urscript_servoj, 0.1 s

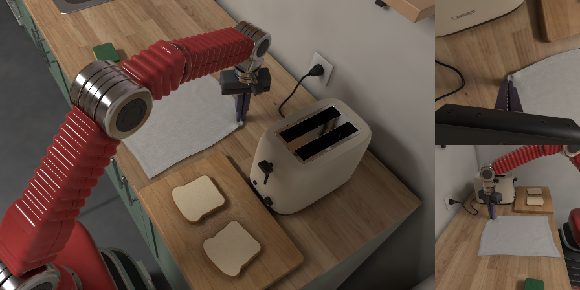R joints -15 41 69 -1 70 -50, 683 176 16, 1 -1 -100, -91 42 -2, 3. Camera 180 -397 891, 36 48 -80, 84 -54 5
servoj([-0.2633, 0.7102, 1.1981, -0.0113, 1.2215, -0.8660])
rq_move(249)

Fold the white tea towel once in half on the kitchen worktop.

servoj([-0.3133, 0.6159, 1.3088, -0.0867, 1.1428, -0.7643])
rq_move(255)
